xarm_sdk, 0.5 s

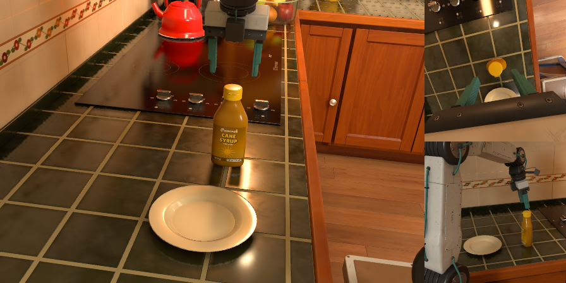R 591 -417 221, 0 -22 -98, -100 -1 0, 70. Camera 530 443 511, 10 -88 -47, -99 -14 5
arm.set_servo_cartesian([590.7, -417.2, 221.4, 180.0, -12.8, -89.3])
arm.set_gripper_position(541)

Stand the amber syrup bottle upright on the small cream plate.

arm.set_servo_cartesian([590.4, -426.8, 178.6, 180.0, -12.8, -89.8])
arm.set_gripper_position(452)
